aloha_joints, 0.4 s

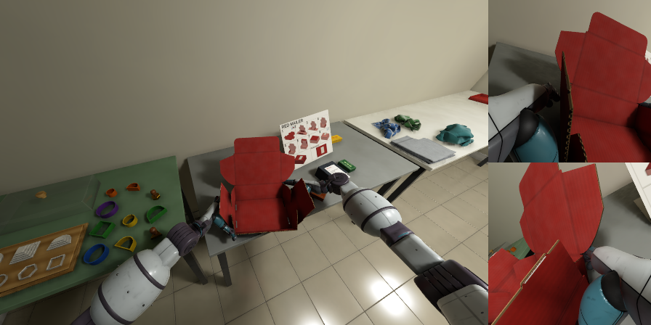R joints 42 41 -35 71 114 -71 -9, 637 -220 832, -54 74 -41, 84 51 -18, 119, tips 20 -12 152, 30 160 131, 6 161 132. L joints 12 36 -31 117 22 -34 77, 548 49 827, 15 -79 -59, -97 -23 5, 119, tips 21 45 130, 29 -160 130, 6 -161 132. Torso joints 532. Base. Head 0 42. Camera 157 0 1515, 74 0 -67, 0 -100 0
[0.213, 0.632, -0.534, 2.050, 0.385, -0.599, 1.339, 1.00, 0.021, 0.045, 0.130, 0.029, -0.160, 0.130, 0.006, -0.161, 0.132, 0.738, 0.713, -0.603, 1.240, 1.996, -1.241, -0.150, 1.00, 0.020, -0.012, 0.152, 0.030, 0.160, 0.131, 0.006, 0.161, 0.132, 0.532, 0.000, 0.000, 0.000, -0.002, 0.735]

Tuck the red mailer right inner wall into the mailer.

[0.217, 0.626, -0.538, 2.049, 0.383, -0.603, 1.337, 1.00, 0.021, 0.044, 0.130, 0.030, -0.160, 0.130, 0.006, -0.161, 0.132, 0.737, 0.713, -0.607, 1.248, 1.989, -1.239, -0.149, 1.00, 0.015, -0.009, 0.151, 0.030, 0.159, 0.131, 0.006, 0.161, 0.132, 0.532, 0.000, 0.000, 0.000, -0.002, 0.735]
